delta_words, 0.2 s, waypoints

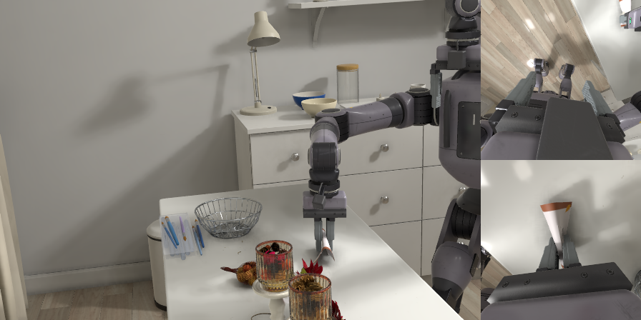R 157 552 1283, -3 100 -1, -100 -3 7, 14. L 458 244 1285, 0 100 0, -81 0 59, 94. Camera 572, -2 26 97, 100 6 0

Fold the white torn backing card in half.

R up 1 tipaway 0 open 29 L right 0
